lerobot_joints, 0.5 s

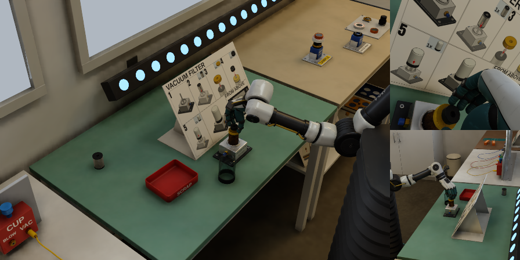R joints 23 -3 86 -30 -83 47, 534 -288 129, 0 1 -100, 65 -76 -1, 33, tips 15 23 124, 21 71 126, 4 71 125, -12 72 121, -28 74 109. Torso joints 413. Base. Camera 423 1041 1161, 15 -77 -62, -98 -19 0
{"j1.pos": 22.8, "j2.pos": -2.7, "j3.pos": 86.2, "j4.pos": -29.7, "j5.pos": -83.4, "j6.pos": 47.2, "grip.pos": 35, "thumb_x.pos": 14.6, "thumb_y.pos": 22.6, "thumb_z.pos": 124.1, "index_x.pos": 21.4, "index_y.pos": 70.8, "index_z.pos": 125.5, "middle_x.pos": 3.6, "middle_y.pos": 71.1, "middle_z.pos": 125.4, "ring_x.pos": -12.4, "ring_y.pos": 71.7, "ring_z.pos": 121.3, "little_x.pos": -27.9, "little_y.pos": 74.1, "little_z.pos": 109.4, "t1.pos": 412.8, "forward.pos": 0.0, "left.pos": 0.0, "turn_left.pos": 0.0}

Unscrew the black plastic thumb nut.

{"j1.pos": 43.4, "j2.pos": -5.0, "j3.pos": 50.1, "j4.pos": -37.9, "j5.pos": -108.4, "j6.pos": 110.8, "grip.pos": 33, "thumb_x.pos": 14.6, "thumb_y.pos": 25.1, "thumb_z.pos": 124.1, "index_x.pos": 21.4, "index_y.pos": 67.8, "index_z.pos": 125.5, "middle_x.pos": 3.6, "middle_y.pos": 68.7, "middle_z.pos": 125.4, "ring_x.pos": -12.4, "ring_y.pos": 68.2, "ring_z.pos": 121.3, "little_x.pos": -27.9, "little_y.pos": 70.6, "little_z.pos": 109.4, "t1.pos": 412.8, "forward.pos": 0.0, "left.pos": 0.0, "turn_left.pos": 0.0}
